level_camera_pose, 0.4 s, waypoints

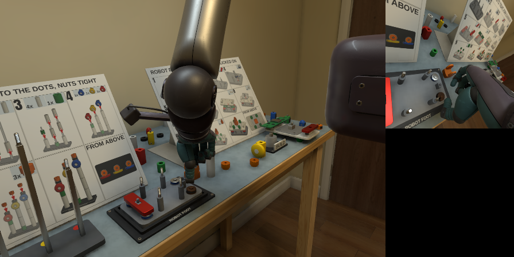R -19 271 500, 0 100 4, 3 -4 100, 17, tips 17 25 107, 17 69 108, 6 44 75, -10 40 66, -21 39 60. Base. Camera 329, -2 31 95, 100 6 0
R495568375500600504503496600017t500500500i500500500m500500500r500500500l500500500 B500500500

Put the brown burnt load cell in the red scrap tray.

R496579375500600504503496600017t500499500
